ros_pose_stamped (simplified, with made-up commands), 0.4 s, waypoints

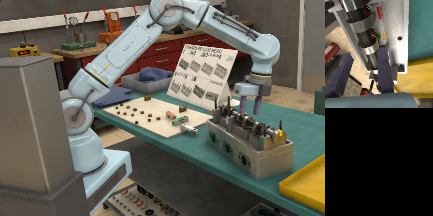R 360 -479 156, -13 15 -98, 66 -72 -20, 42. Base. Camera -688 -627 535, 87 39 -32, 38 -92 -9
pose: {position: {x: 0.3602, y: -0.4795, z: 0.1558}, orientation: {x: -0.927, y: -0.362, z: 0.035, w: 0.094}}
gripper: {position: 0.0416}
base: {forward: 0.0000, left: 0.0000, turn_left: 0.000}

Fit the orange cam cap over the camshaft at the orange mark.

pose: {position: {x: 0.3612, y: -0.4793, z: 0.1788}, orientation: {x: -0.929, y: -0.367, z: 0.021, w: 0.053}}
base: {forward: -0.0001, left: -0.0001, turn_left: 0.000}
